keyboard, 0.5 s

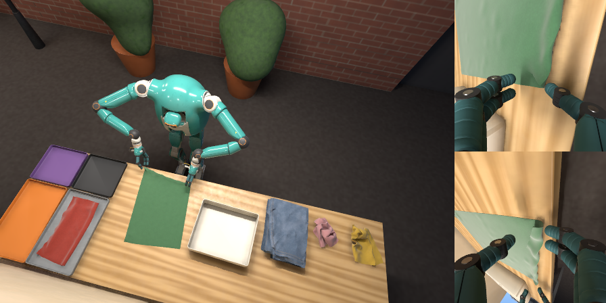R -510 1632 773, 18 78 -59, 28 54 80, 41, tips 0 -30 145, 12 28 147, -12 29 146. L -180 1635 648, -29 78 -55, 13 60 79, 41, tips 0 30 145, 12 -28 147, -12 -28 146. Base. Camera 2483, 5 87 48, 100 -5 0

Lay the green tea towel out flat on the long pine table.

R> a5 r23 w10 x1 middle 0 -1 0 L> d9 r21 w8 x1 thumb 0 -1 0
